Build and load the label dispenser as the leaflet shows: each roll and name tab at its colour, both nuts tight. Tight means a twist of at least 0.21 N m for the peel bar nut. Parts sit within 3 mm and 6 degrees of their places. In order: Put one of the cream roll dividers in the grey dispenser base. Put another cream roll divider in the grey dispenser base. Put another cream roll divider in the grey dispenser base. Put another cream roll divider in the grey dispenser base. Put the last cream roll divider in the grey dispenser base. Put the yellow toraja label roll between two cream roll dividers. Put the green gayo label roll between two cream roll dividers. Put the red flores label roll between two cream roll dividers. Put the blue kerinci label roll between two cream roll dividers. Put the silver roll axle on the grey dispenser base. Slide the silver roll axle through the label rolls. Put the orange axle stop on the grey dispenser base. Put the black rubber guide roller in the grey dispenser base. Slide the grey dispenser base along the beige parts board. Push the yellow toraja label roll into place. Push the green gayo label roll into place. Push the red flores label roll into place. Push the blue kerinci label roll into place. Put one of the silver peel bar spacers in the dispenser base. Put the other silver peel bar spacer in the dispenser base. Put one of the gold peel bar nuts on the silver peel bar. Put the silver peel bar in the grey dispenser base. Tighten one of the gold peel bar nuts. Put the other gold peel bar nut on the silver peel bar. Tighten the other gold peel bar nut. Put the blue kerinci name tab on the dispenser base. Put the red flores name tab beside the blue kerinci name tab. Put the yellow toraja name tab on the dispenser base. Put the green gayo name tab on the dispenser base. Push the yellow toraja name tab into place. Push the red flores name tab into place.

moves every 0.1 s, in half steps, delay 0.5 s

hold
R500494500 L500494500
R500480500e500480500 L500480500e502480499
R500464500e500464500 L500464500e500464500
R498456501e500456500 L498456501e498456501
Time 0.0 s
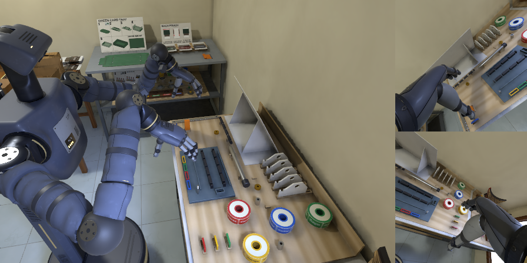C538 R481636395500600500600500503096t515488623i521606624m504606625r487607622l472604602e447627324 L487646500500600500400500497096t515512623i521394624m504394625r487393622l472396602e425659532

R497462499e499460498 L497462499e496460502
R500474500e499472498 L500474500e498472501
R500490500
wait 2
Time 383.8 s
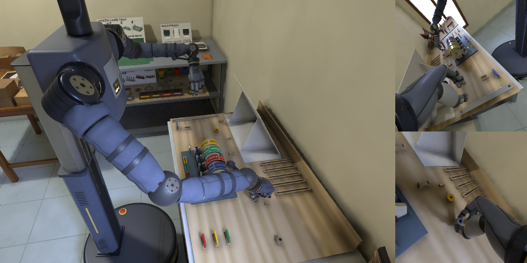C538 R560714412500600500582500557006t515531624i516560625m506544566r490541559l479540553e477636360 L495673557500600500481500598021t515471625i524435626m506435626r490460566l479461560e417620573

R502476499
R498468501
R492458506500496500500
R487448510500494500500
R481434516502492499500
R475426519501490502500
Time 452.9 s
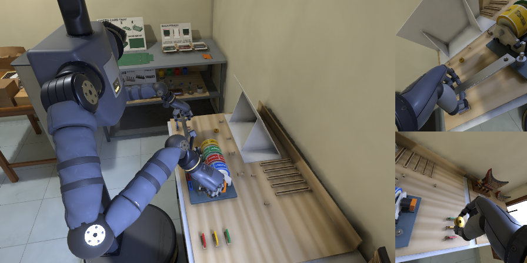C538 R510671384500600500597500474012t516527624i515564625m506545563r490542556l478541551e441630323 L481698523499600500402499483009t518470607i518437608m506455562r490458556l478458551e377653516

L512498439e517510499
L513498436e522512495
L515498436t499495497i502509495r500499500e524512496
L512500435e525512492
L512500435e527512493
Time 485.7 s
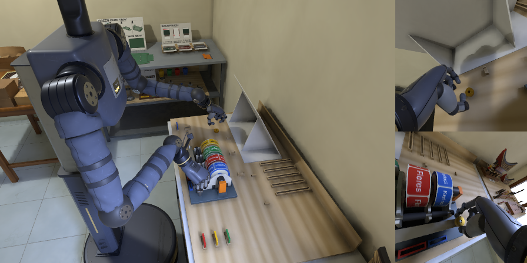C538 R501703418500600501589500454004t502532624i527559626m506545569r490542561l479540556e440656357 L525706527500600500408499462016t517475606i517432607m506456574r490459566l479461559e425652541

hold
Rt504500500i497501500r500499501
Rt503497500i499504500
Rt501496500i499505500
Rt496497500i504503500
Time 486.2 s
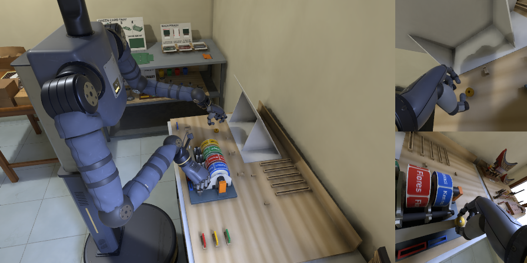C538 R501703418500600501589500454011t512528624i518564626m506545569r490542561l479540556e440656357 L525706527500600500408499462016t517475606i517432607m506456574r490459566l479461559e425652541

Rt488500500i510500500
Rt484505500i515495500
Rt485508500i513493500
Rt494509499i506492499
Rt502510499i498490498
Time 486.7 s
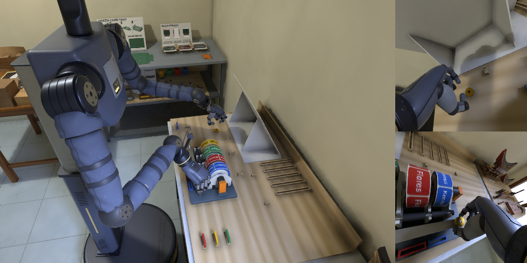C538 R501703418500600500589500454017t517525624i515568626m506545570r490541562l479540556e440656357 L525706527500600500408499462016t517475606i517432607m506456574r490459566l479461559e425652541

Rt508511499i494489498
Rt509507499
Rt509506499i495494498
Rt509506499
Rt510506499i494495497
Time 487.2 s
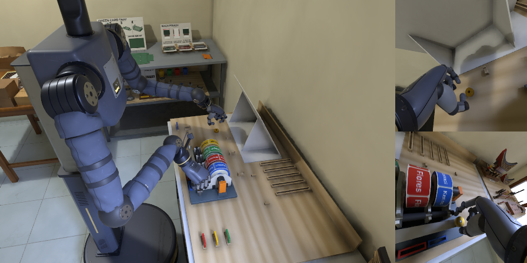C538 R501703418500600500589500454006t499532624i532561626m506545570r490541562l479540556e440656357 L525706527500600500408499462016t517475606i517432607m506456574r490459566l479461559e425652541

Rt512506498i494495497
Rt512507498i493494497
Rt512508497i493493497
Rt511509497i494492497
Rt510510497
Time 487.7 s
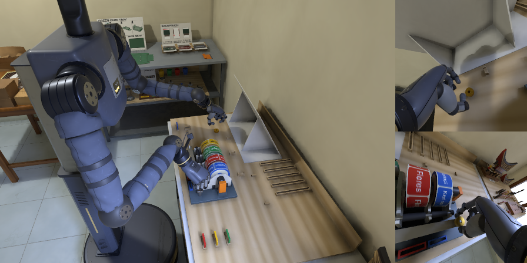C538 R501703418500600501589500454005t502532624i527559626m506545570r490541562l479540556e440656357 L525707527500600500408499462016t517475606i517432607m506456574r490459566l479461559e425652541

Rt505500500i498500500
Rt503498500i499503500
Rt502496500i499505500
Rt498497500i501503500
Rt491499500i507501500
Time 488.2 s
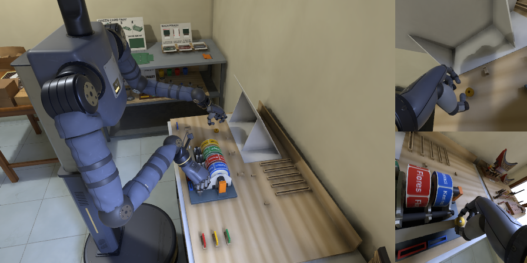C538 R501703418500600501589500454011t513528624i516564625m506545570r490541562l479540556e440656357 L525707527500600500408499462016t517475606i517432607m506456574r490459566l479461559e425652541

Rt485503500i514497500
Rt484507500i515493500
Rt490508500i509492500
Rt499509499i501491499
Rt506511499i495490498
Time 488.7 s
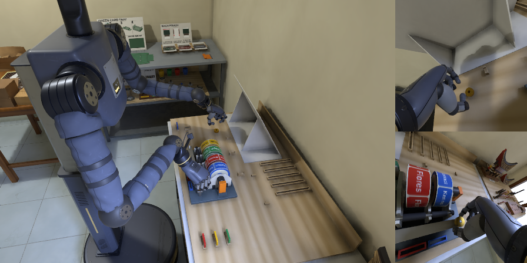C538 R501703418500600501589500454017t516524624i516568626m506545570r490541562l479540556e440656357 L525707527500600500408499462016t517475606i517432607m506456574r490459566l479461559e425652541

Rt508510499i493489497
Rt509507500i495494498
Rt509506499
Rt510506499i495494498
R500500500t511506498i494495497
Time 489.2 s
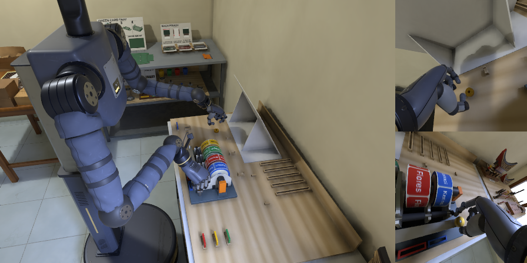C538 R501703418500600500589500453004t500533624i531559625m506545570r490541562l479540556e440656357 L525707527500600500408499462016t517475606i517432607m506456574r490459566l479461559e425652541

Rt512506498i493494497
Rt512507498i493494497
Rt512509497i494492497
Rt511510497i496491497
hold
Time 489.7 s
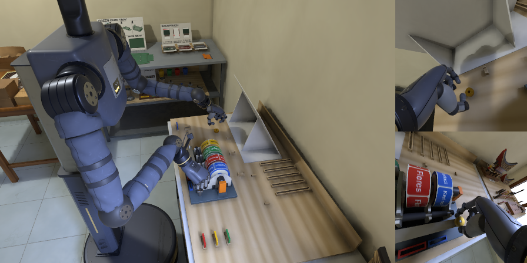C538 R501703418500600501589500454005t503532624i526560626m506545570r490541562l479540556e440656357 L525706527500600500408499462016t517475606i517432607m506456574r490459566l479461559e425652541

Rt503499500i498502500
Rt502496500i499505500
Rt500496500
Rt495497500i505502500
Rt487501500i511498500
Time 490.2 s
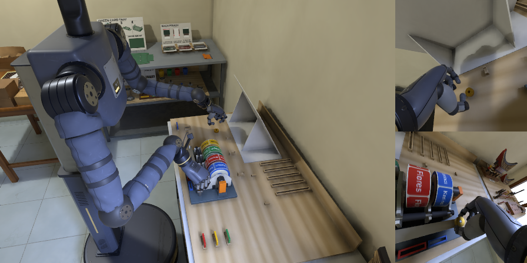C538 R501703418500600500589500454011t515528624i516564626m506545570r490541562l479540556e440656357 L525707527500600500408499462016t517475606i517432607m506456574r490459566l479461559e425652541

Rt484506500i515494500
Rt487508500i512492500
Rt495509499i504492499
Rt503510499i497491498
Rt508511499i494489498
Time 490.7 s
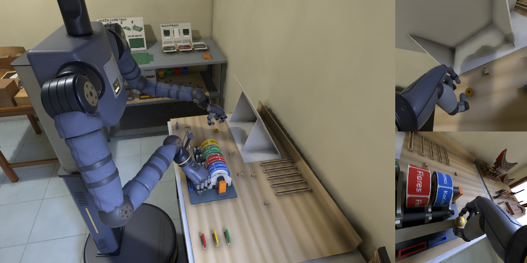C538 R501703418500600501589500454018t514524624i518568626m506545570r490541562l479540556e440656357 L525707527500600500408499462016t517475606i517432607m506456574r490459566l479461559e425652541

Rt509507500i495493499
Rt509506499i495494498
Rt509506499i495494497
Rt510506498i494494497
Rt512506498i494494497
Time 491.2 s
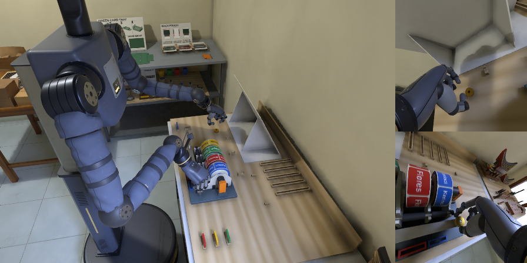C538 R501703418500600500589500453003t501533624i530558625m506545570r490541562l479540556e440656357 L525706527500600500408499462016t517475606i517432607m506456574r490459566l479461559e425652541

Rt512507498i493494497
Rt512508498i493493497
Rt511510497
hold
Rt505500499i498501500
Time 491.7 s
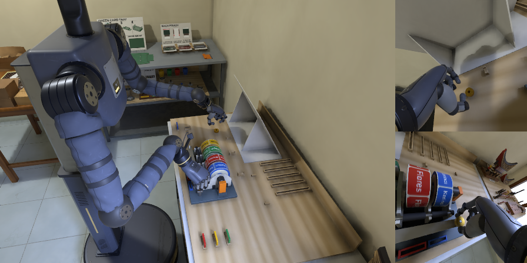C538 R501703418500600501589500454007t504531624i525560626m506545570r490541562l479540556e440656357 L525707527500600500408499462016t517475606i517432607m506456574r490459566l479461559e425652541

Rt503497500i498503500
Rt502496500i499504500
Rt497497500i502503500
Rt490499500i509501500
Rt484504500i514496500
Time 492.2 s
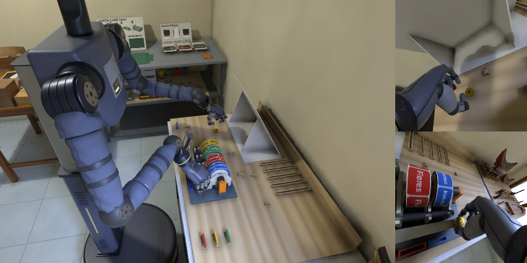C538 R501703418500600500589500454011t515528624i516564626m506545570r490541562l479540556e440656357 L525707527500600500408499462016t517475606i517432607m506456574r490459566l479461559e425652541

Rt484507500i514493500
Rt491508500i507492500
Rt501510500i500491499
Rt507511499i494489498
Rt508510499i494489497
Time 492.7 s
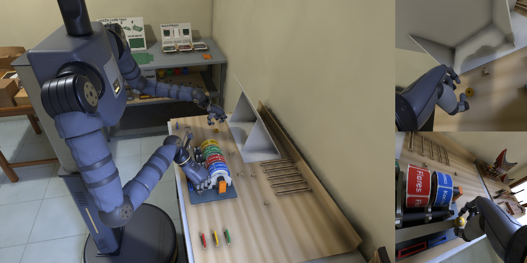C538 R501703418500600501589500454017t511524624i521568626m506545570r490541562l479540556e440656357 L525707527500600500408499462016t517475606i517432607m506456574r490459566l479461559e425652541

Rt509506499i495494498
Rt509506499
Rt510505498i494495497
Rt511506498i494495497
Rt512507498i493494497
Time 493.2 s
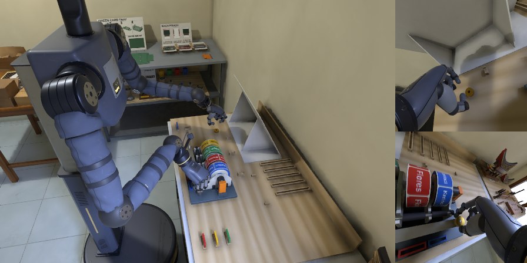C538 R501703418500600501589500453002t501534624i529558626m506545570r490541562l479540556e440656357 L525706527500600500408499462016t517475606i517432607m506456574r490459566l479461559e425652541

Rt512508498i494493497
Rt511509497i494492497
Rt510510497
hold
Rt503498500i498502500
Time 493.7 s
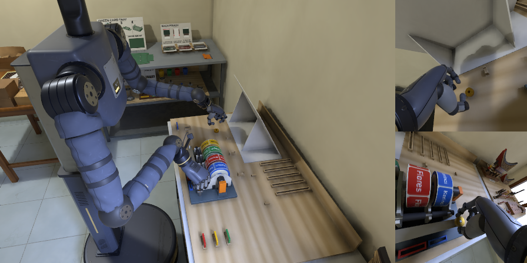C538 R501704418500600501589500454008t505530624i524562626m506545570r490541562l479540556e440656357 L525707527500600500408499462016t517475606i517432607m506456574r490459566l479461559e425652541

Rt502496500i498505500
Rt500496500i500504500
Rt493498500i506502500
Rt487502500i513498500
Rt484506500i515494500
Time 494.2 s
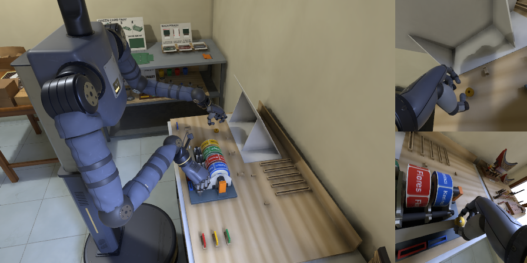C538 R501704418500600500589500454012t516528624i516564625m506545570r490541562l479540556e440656357 L525707527500600500408499462016t517475606i517432607m506456574r490459566l479461559e425652541

Rt489508500i511492500
Rt497509499i503491499
Rt505510499i496490498
Rt508510499i493489497
Rt509507500i495493498
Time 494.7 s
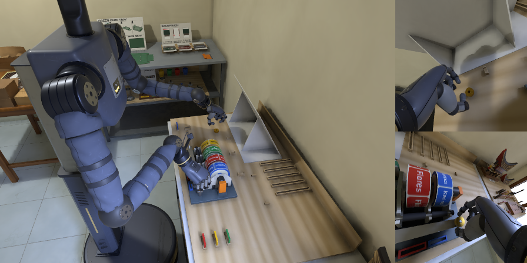C538 R501703418500600501589500454016t507525624i524567626m506545570r490541562l479540556e440656357 L525707527500600500408499462016t517475606i517432607m506456574r490459566l479461559e425652541

Ri495494498
Rt509506499i495494498
Rt510506498i494495497
Rt512506498i494494497
Rt512507498i493494497
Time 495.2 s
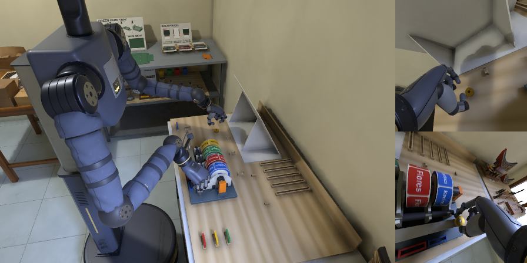C538 R501703418500600501589500453003t502533624i529558625m506545570r490541562l479540556e440656357 L525706527500600500408499462016t517475606i517432607m506456574r490459566l479461559e425652541

Rt512508497i493493497
Rt511510497
Ri497491498
Rt504499500i498501500
Rt503496500i499504500
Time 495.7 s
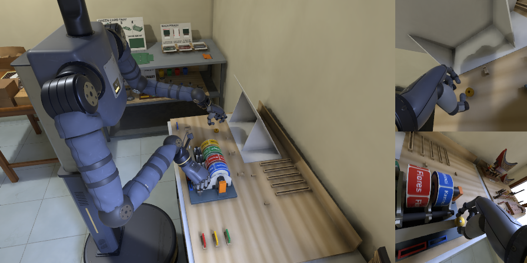C538 R501703418500600501589500454009t507530624i523562626m506545570r490541562l479540556e440656357 L525707527500600500408499462016t517475606i517432607m506456574r490459566l479461559e425652541

Rt501496500
Rt496497500i504503500
Rt488500500i510500500
Rt484505500i515495500
Rt485508500i513493500
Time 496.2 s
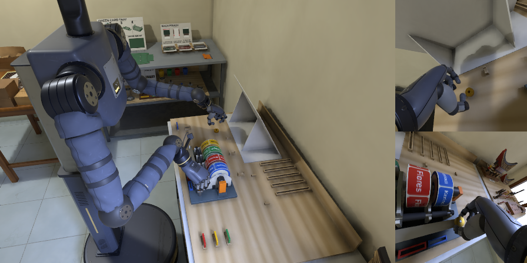C538 R501703418500600500589500454013t517527624i515566626m506545569r490541562l479540556e440656357 L525706527500600500408499462016t517475606i517432607m506456574r490459566l479461559e425652541

Rt494509500i506492500
Rt502510499i498491498
Rt508511499i494489498
Rt509507500
Rt509506499i496493498
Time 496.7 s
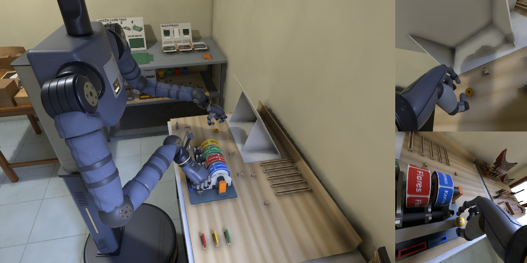C538 R501703418500600501589500454014t504526624i528566626m506545570r490541562l479540556e440656357 L525707527500600500408499462016t517475606i517432607m506456574r490459566l479461559e425652541

Rt509506499i495494497
Rt510506498i494495497
Rt511506498i493495497
Rt512507498i493494498
R500500500t512508497i493493497
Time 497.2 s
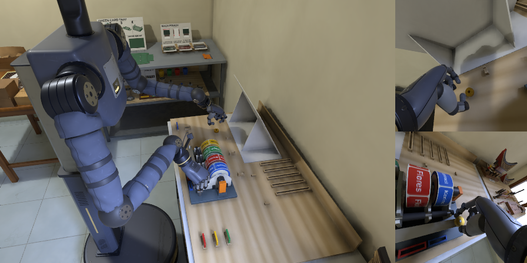C538 R501703418500600500589500453003t502533624i529558626m506545570r490541562l479540556e440656357 L525706527500600500408500462016t517475606i517432607m506456574r490459566l479461559e425652541

Rt511509497i494492497
Rt510510497
Rt505500500i498500500
Rt503498500i499503500
Rt501496500i499504500
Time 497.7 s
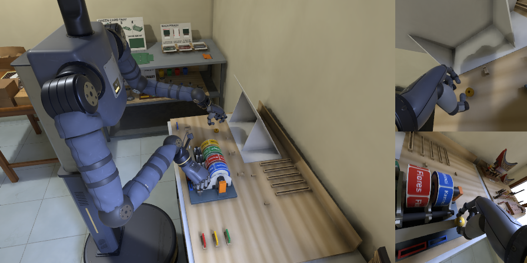C538 R501703418500600501589500454010t508529624i521563626m506545570r490541562l479540556e440656357 L525707527500600500408499462016t517475606i517432607m506456574r490459566l479461559e425652541

Rt498497500i501503500
Rt491499500i507501500
Rt485503500i513497500
Rt484507500i515493500
Rt490508500i509492500
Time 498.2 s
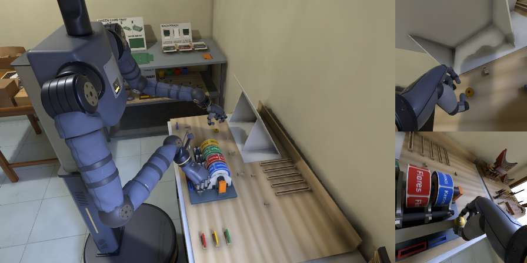C538 R501704418500600501589500454014t517526624i515566626m506545570r490541562l479540556e440656357 L525706527500600500408499462016t517475606i517432607m506456574r490459566l479461559e425652541

Rt499509500i501491499
Rt506510499i495490498
Rt509510499i494489497
Rt509507499i495493498
Rt509506499i495494498
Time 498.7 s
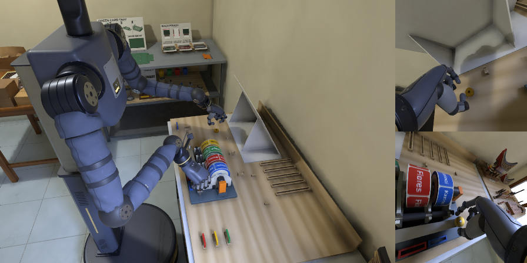C538 R501704418500600501589500454011t501528624i530564626m506545570r490541562l479540556e440656357 L525707527500600500408499462016t517475606i517432607m506456574r490459566l479461559e425652541

Rt510506499
Rt511506498i494494497
Rt512507498i494494497
Rt512507498i493494497
Rt512509498i494492497
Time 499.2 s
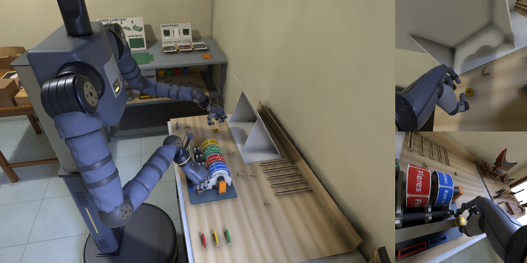C538 R501704418500600501589500453003t502533624i528558626m506545570r490541562l479540556e440656357 L525706527500600500408499462016t517475606i517432607m506456574r490459566l479461559e425652541

Rt510510497i495491497
Rt508510497
Rt503499499i497502499
Rt502496500i499504500
Rt500496500i500504500
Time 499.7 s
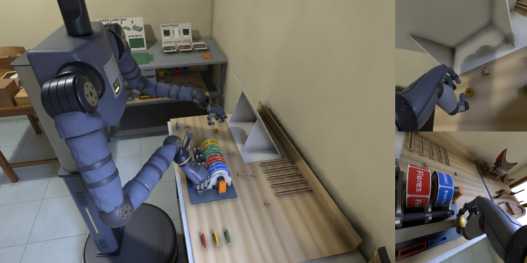C538 R501704418500600501589500454010t509529624i520563626m506545570r490541562l479540556e440656357 L525707527500600500408499462016t517475606i517432607m506456574r490459566l479461559e425652541

Rt495498500i506502500
Rt488502500i512499500
Rt484506500i514495500
Rt488508500i511493500
Rt496508499i504492499
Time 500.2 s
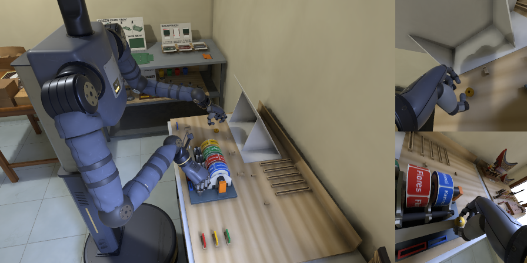C538 R501704418500600500589500454015t516526624i515567626m506545570r490541562l479540556e440656357 L525707527500600500408499462016t517475606i517432607m506456574r490459566l479461559e425652541

Rt504510499i498490498
Rt508510499i494489498
R500500500t509507500i495492498
Ri495494498
hold
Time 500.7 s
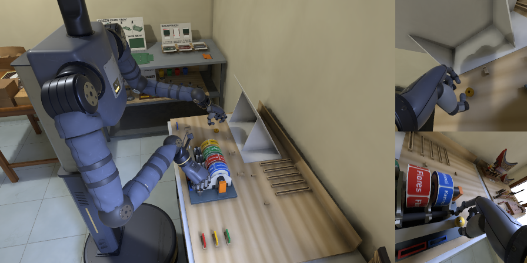C538 R501704418500600501589500454008t500530624i531562626m506545570r490541562l479540556e440656357 L525707527500600500408499462016t517475606i517432607m506456574r490459566l479461559e425652541

Rt508507499
Ri496494498
Rt509507499
hold
Rt509507499
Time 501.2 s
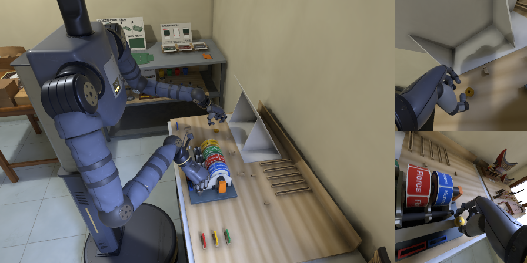C538 R501703418500600501589500454004t502533624i528558625m506545570r490541562l479540556e440656357 L525706527500600500408499462016t517475606i517432607m506456574r490459566l479461559e425652541

Ri497493497
Rt501500500i500501500
Rt499498500i502504500
Rt498497500i503504500
Rt498498500
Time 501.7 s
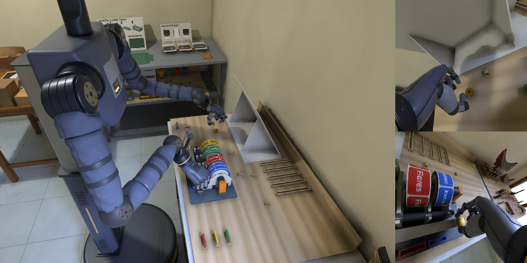C538 R501703418500600501589500454006t503532624i526560626m506545570r490541562l479540556e440656357 L525706527500600500408499462016t517475606i517432607m506456574r490459566l479461559e425652541

Rt497500500i503500500
Rt496502500i503498500
Rt496503500i503497500
Rt499505499i500496499
Rt504507499i497493498
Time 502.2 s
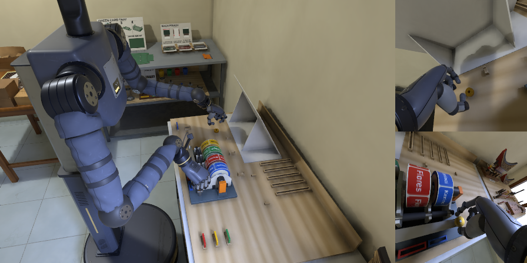C538 R501704418500600500589500454011t503529624i528564626m506545570r490541562l479540556e440656357 L525706527500600500408499462016t517475606i517432607m506456574r490459566l479461559e425652541

Rt508510499i494490498
Rt509510499i494490498
Rt509506500i495493499
hold
hold
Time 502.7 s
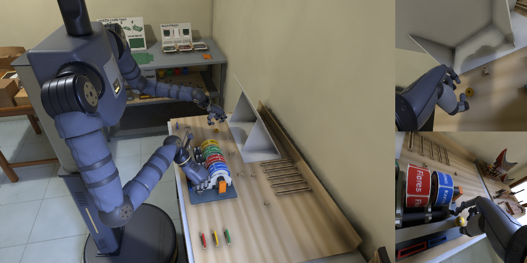C538 R501704418500600500589500453006t498532624i532561625m506545570r490541562l479540556e440656357 L525706527500600500408499462016t517475606i517432607m506456574r490459566l479461559e425652541

Ri497493497
hold
Rt507508499
hold
Rt508507499
hold
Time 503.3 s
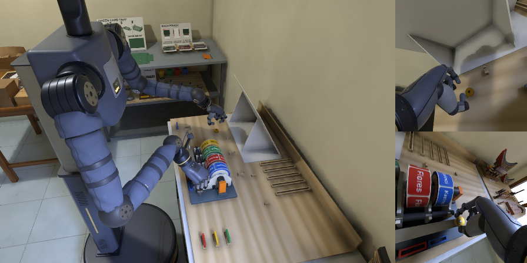C538 R501703418500600501589500454005t502532625i528559626m506545570r490541562l479540556e440656357 L525707527500600500408499462016t517475606i517432607m506456574r490459566l479461559e425652541

Rt503507499i498495498
Rt498502499i501500499
Rt496499499i504503500
Rt498497499i501505500
Rt504495500i496507500
Rt511493500i490507500
Rt514494500i487505500
Rt499501500i501499500
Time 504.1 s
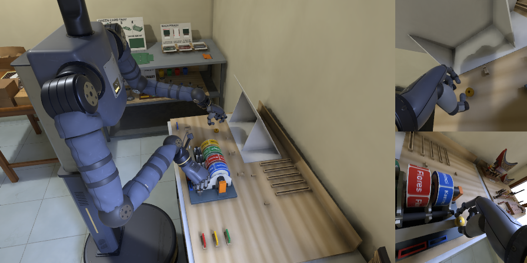C538 R501704418500600501589500454005t502532624i528559625m506545570r490541562l479540556e440656357 L525707527500600500408499462016t517475606i517432607m506456574r490459566l479461559e425652541

Rt501500500i498501500m500499503r500500502l500500501
Rt503500501i495501500m500499504r500499504l500499504
Rm500499504
Rt504505500i496498500r500500502
Rt502506500i499496500
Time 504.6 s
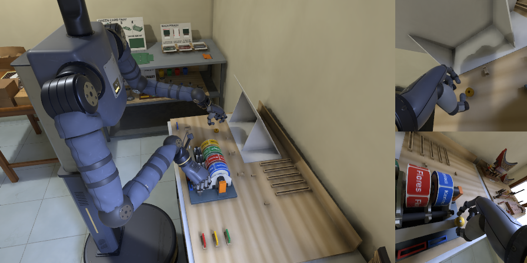C538 R501704418500600500589500453017t510525624i521568625m506545570r490541562l479540556e440656357 L525706527500600500408499462016t517475606i517432607m506456574r490459566l479461559e425652541

Rt501506500i500495500
Rt501500500i500495500
Rt501504499i501496499
Rt501509498i501492498m500500498r500500498l500500498
Rt501514496i502489496m500500497r500500497
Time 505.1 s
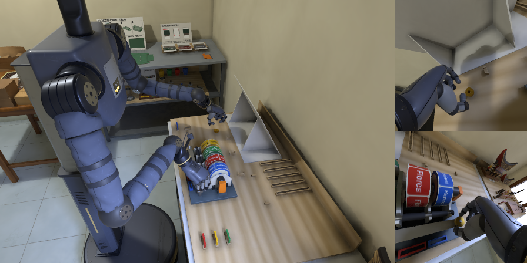C538 R501704418500600501589500454016t514525625i515569625m506544574r490540566l479539559e440656357 L525706527500600500408499462016t517475606i517432607m506456574r490459566l479461559e425652541

Ri501490497m500500497r500500497l500500497
Rt500514496i501489497m500500497r500500497
Rm500500497r500500497l500500498
Rt500513497m500500497r500500497l500500498
hold
Rm500500497r500501497l500501498
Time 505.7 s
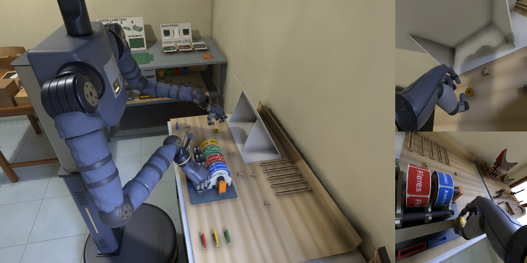C538 R501704418500600500589500454011t515528624i516566625m506544571r490540564l479539557e440656357 L525707527500600500408499462016t517475606i517432607m506456574r490459566l479461559e425652541

hold
Rm500500497r500501497l500501498
hold
Rm500501498r500501498l500501498
hold
hold
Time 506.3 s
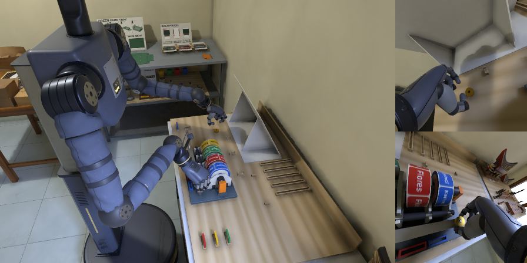C538 R501704418500600501589500453011t515528625i515566625m507544567r490541559l479540554e440656357 L525707527500600500408499462016t517475606i517432607m506456574r490459566l479461559e425652541

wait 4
Rt501506499i501494499m500500501r500500501l500500501
Rt500496500i500504500m500500502r500499502l500499502
Rt498496500i501505500m500500503r500499503
Rt493498500i507503500m500500503l501499502
Rt487502500i513498500r500500502
Rt485506500i515493500m500500502l500500502
Rt490508500i510492500r500500502
Rt498510500i502491499m500500502l500500501
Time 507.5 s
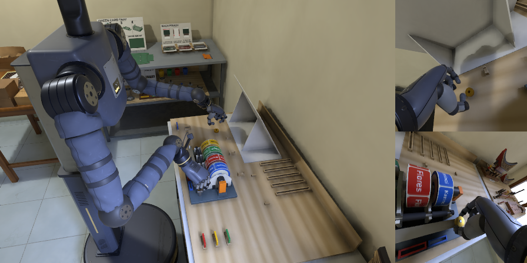C538 R501704418500600500589500453015t515526625i515567625m507545565r490541558l479541553e440656357 L525706527500600500408499462016t517475606i517432607m506456574r490459566l479461559e425652541

Rt507512499i495489497
Rt510513498i492487496
Rt511509499i494492497l500500501
Rt511508499m500500501r500500501
Rt512508499i495492497
